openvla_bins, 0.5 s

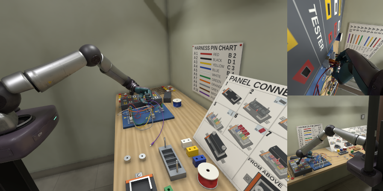R 32 56 838, 22 80 -56, 98 -18 13, 0, tips 15 39 106, 19 54 109, 6 45 63, -10 43 55, -22 42 50. Base. Camera 405, -12 -93 -35

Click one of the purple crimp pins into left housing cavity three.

130 127 131 128 128 128 0 128 128 128 128 128 128 128 128 128 128 128 128 128 128 128 128 128 128
